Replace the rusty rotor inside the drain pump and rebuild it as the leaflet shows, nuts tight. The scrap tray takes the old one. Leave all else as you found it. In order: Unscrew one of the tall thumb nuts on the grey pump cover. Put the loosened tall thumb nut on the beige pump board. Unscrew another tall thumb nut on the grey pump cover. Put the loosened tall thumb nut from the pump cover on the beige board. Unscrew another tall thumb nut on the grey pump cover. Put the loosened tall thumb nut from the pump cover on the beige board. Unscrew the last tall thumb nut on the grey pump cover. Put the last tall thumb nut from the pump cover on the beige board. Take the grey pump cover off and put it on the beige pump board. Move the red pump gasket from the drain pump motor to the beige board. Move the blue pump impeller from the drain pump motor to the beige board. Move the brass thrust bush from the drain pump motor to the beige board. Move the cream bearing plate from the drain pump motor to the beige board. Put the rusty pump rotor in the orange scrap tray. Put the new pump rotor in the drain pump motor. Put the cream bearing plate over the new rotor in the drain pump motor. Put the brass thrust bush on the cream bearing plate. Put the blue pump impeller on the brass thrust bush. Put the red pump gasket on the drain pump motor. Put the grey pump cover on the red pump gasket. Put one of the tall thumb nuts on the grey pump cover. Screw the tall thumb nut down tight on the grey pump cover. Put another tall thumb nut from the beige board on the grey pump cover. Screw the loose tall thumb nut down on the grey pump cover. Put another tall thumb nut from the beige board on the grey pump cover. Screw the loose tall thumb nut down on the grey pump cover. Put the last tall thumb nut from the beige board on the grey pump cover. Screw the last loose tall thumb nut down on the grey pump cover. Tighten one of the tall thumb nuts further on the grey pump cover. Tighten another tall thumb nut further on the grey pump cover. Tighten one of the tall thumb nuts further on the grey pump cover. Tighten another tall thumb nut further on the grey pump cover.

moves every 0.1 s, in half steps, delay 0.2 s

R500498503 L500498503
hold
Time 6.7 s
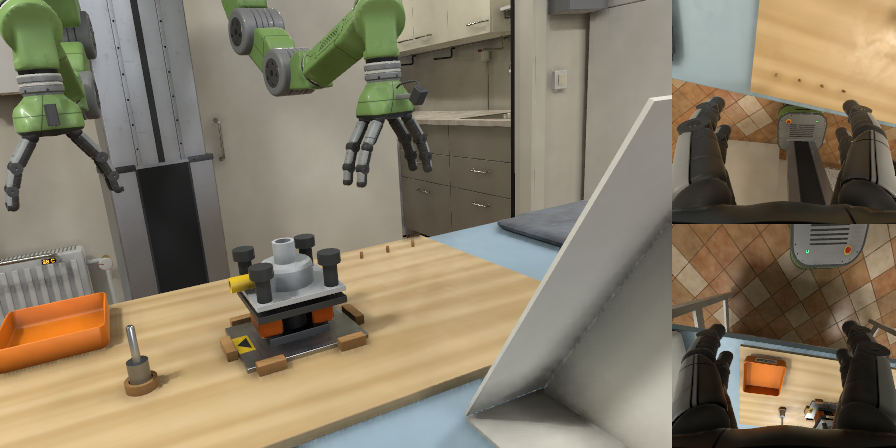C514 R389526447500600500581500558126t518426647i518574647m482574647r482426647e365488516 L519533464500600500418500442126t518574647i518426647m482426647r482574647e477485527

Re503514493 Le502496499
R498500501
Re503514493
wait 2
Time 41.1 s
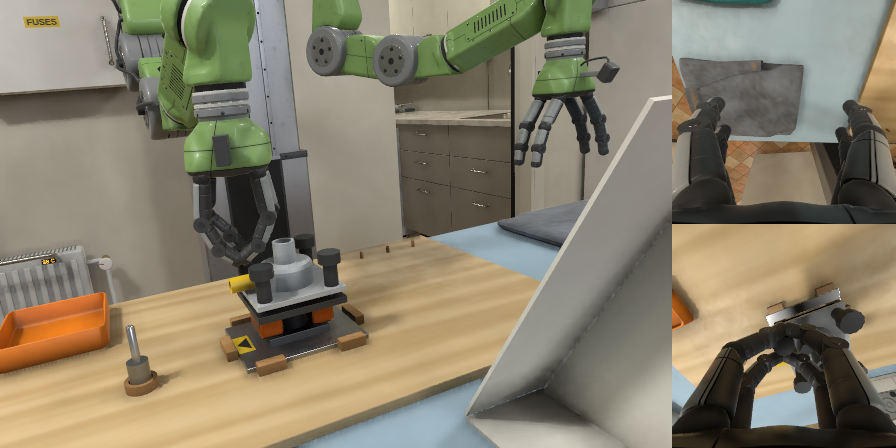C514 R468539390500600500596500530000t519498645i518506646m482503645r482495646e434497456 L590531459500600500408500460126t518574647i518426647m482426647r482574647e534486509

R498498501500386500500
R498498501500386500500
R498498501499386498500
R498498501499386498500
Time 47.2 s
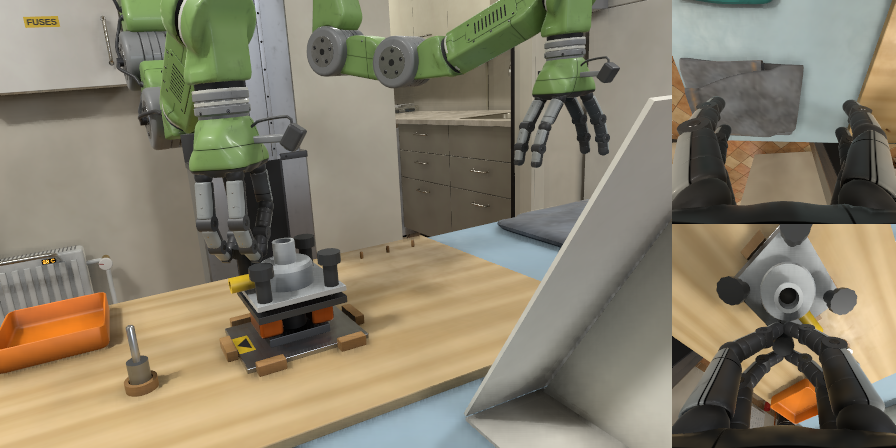C514 R468539390500600500482500402000t518493647i518507648m482507648r482492647e435501455 L591530459500600500408500460126t518574647i518426647m482426647r482574647e534486509

R498498501500394500500t500528482i500460470m500461471r500539472
R498496501500386500500t500531477i500456463m500458465r500543465
R498498501500386500500t500533474i500453458m500456460r500545460
R498498501500386500500t500533475m500456461r500545461
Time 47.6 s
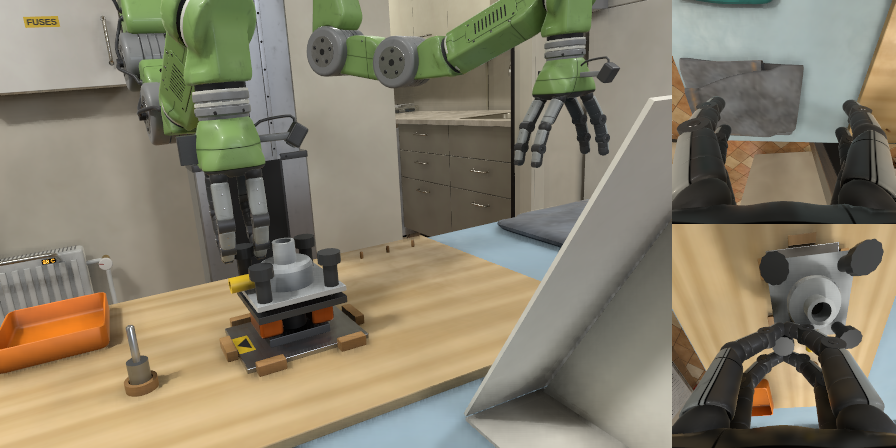C514 R468539390500600500553500415000t518496646i518505647m482504646r482494646e435499456 L591531459500600500408500460126t518574647i518426647m482426647r482574647e534486509

R498496501500386500500t500532476
R498498501500386500500
R498498501500386500500
R498496501500386500500
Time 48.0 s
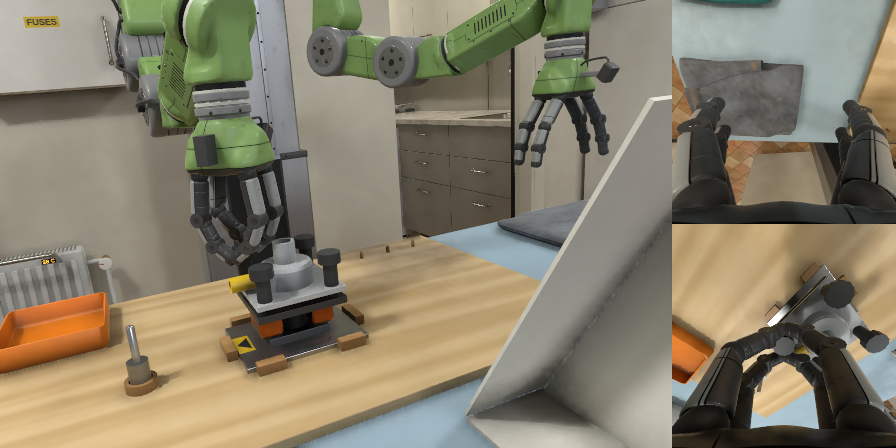C514 R468539390499600500599501487000t519497645i518505647m482503645r482495646e434496457 L591530459500600500408500460126t518574647i518426647m482426647r482574647e534486509

R498498501500386500500
R498498501500386500500
R497498502500386500500
R498498501500386500500
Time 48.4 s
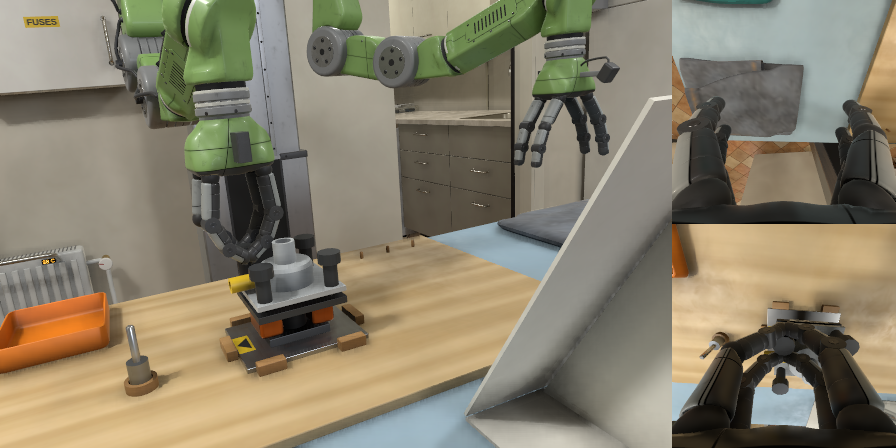C514 R468539390499600500574500567000t519497645i518505647m482503645r482495646e434492457 L590530459500600500408500460126t518574647i518426647m482426647r482574647e534486509

R498498501500386500500
R498498501500386500500
R498498501500386500500
R498498501500384500500
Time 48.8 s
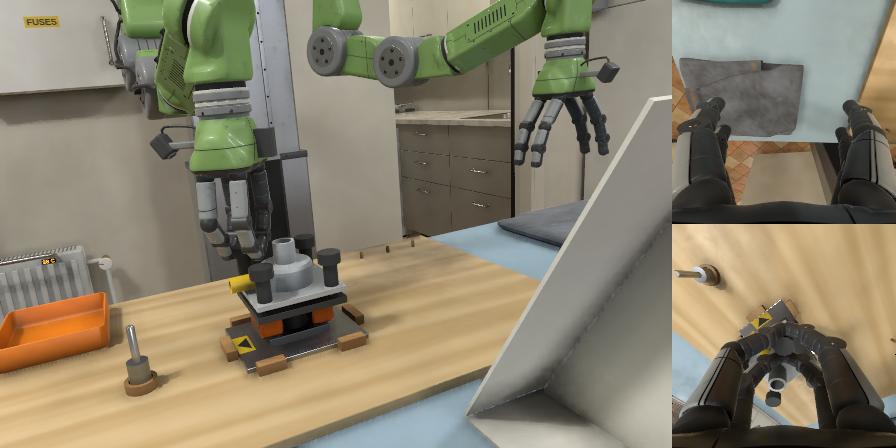C514 R468539390500600500497500600000t519497645i518505647m482503645r482495646e434489458 L590530459500600500408500460126t518574647i518426647m482426647r482574647e534486508

R498498501500384500500
R498498501500386500500
R498498501499386498500
R498498501499386498500
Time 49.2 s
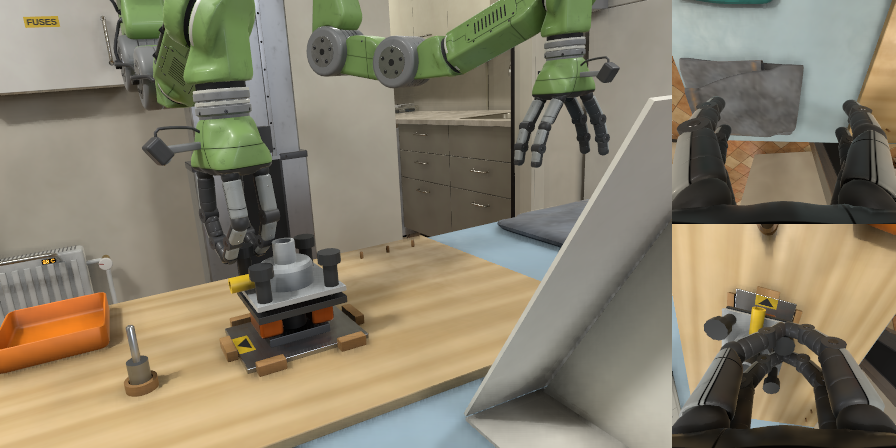C514 R468539390500600500421500562000t519497645i518505647m482503645r482495646e433485458 L591530459500600500408500460126t518574647i518426647m482426647r482574647e534486508

R498498501500386500500
R498498501500386500500
R498498501500384500500
R498498501500384500500e500474497 Le502502499
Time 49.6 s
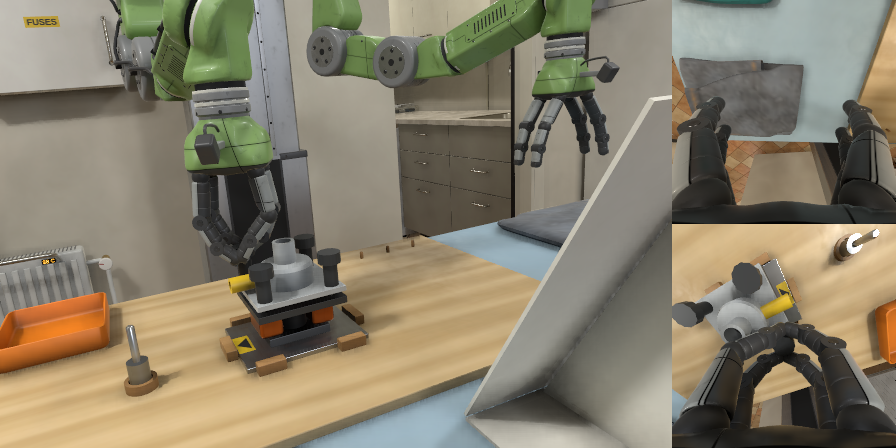C514 R468539390500600500402500479000t519497645i518505647m482503645r482495646e433482459 L590530459500600500408500460126t518574647i518426647m482426647r482574647e534486508

R498498501500404500500
R498498501500450500500
hold
R498498501500498500500t500528480i500456465m500460467r500541467
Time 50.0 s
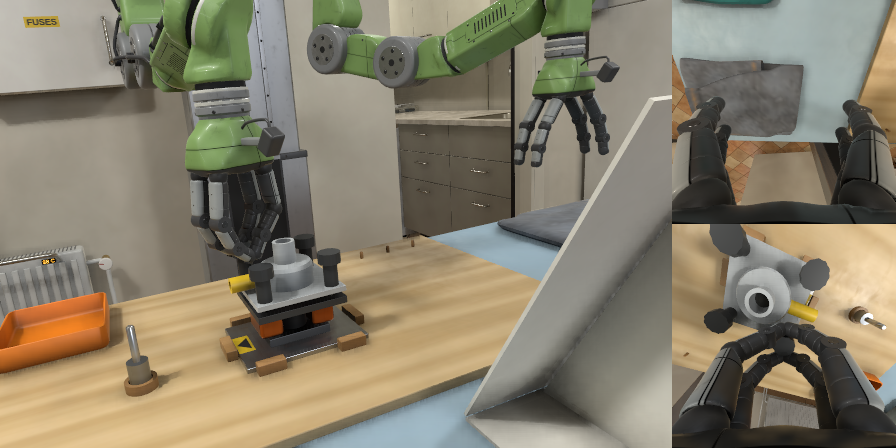C514 R468538390500600500436500424000t519497645i518505647m482503645r482495646e433478459 L590531459500600500408500460126t518574647i518426647m482426647r482574647e534486508

Rt500523486i500463474m500466476r500535476
hold
R498498501500504500500t500522486i500464475m500468477r500533477
R498498501500510500500t500512493i500477486m500480488r500521488
